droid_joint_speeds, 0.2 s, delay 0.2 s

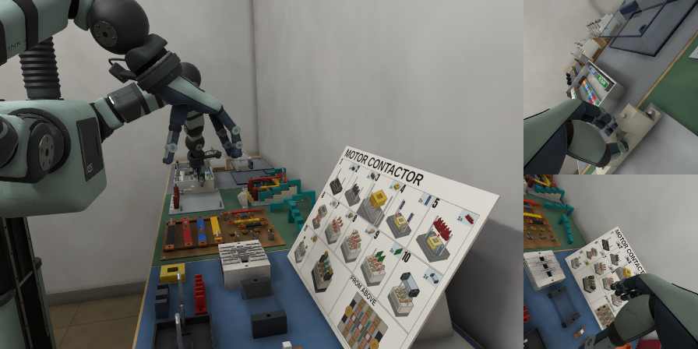R joints 170 74 59 130 84 -23 -49, 369 -294 304, -1 0 -100, 95 30 -1, 81, tips 13 -10 103, 18 89 104, 3 90 105, -11 90 102. L joints 118 6 -49 109 -8 1 65, 360 560 42, 0 -3 -100, 0 -100 3, 13, tips 13 -25 104, 19 -51 105, 5 -51 105, -9 -36 47. Torso joints 743. Base. Camera 369 -831 394, 16 96 -23, 98 -18 -4

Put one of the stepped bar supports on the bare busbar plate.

[-0.01, -0.01, 0.00, 0.00, -0.01, 0.00, 0.00, 0.00, 0.000, 0.000, 0.000, 0.000, 0.000, 0.000, 0.000, 0.000, 0.000, 0.000, 0.000, 0.000, -0.03, 0.02, 0.01, -0.03, 0.01, 0.01, 0.01, 1.00, -0.009, 0.041, 0.018, 0.001, -0.023, 0.006, 0.002, -0.021, 0.010, 0.000, 0.000, 0.000, 0.000, 0.000, 0.000, 0.00]
